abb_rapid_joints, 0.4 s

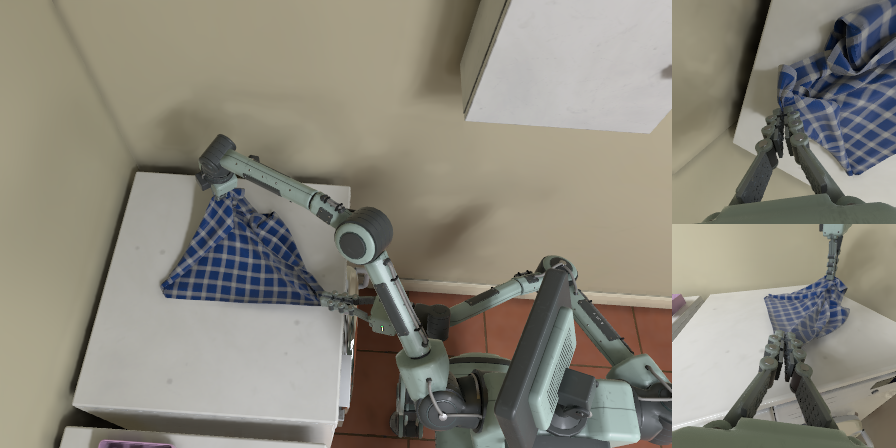R joints 72 -18 -85 106 -163 53 73, 289 434 926, 23 94 -25, 93 -29 -23, 2. L joints 133 25 122 52 34 68 65, 533 717 948, 20 18 -96, -76 -59 -27, 2. Torso joints 249. Camera -124 434 2070, 47 0 -88, 6 -100 3
T_ROB_R: MoveAbsJ [71.7,-18.0,-85.3,106.0,-163.3,53.2,73.1], vmax, fine, tool0;
T_ROB_R: g_MoveTo 1.9;
T_ROB_L: MoveAbsJ [132.9,25.4,122.0,52.5,33.8,67.9,65.4], vmax, fine, tool0;
T_ROB_L: g_MoveTo 2.1;
Set_torso [249.2];

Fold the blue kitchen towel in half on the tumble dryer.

T_ROB_R: MoveAbsJ [71.7,-18.0,-85.4,105.9,-163.3,53.0,73.0], vmax, fine, tool0;
T_ROB_R: g_MoveTo 1.3;
T_ROB_L: MoveAbsJ [127.5,28.4,122.1,51.0,39.9,58.2,74.9], vmax, fine, tool0;
T_ROB_L: g_MoveTo 0.0;
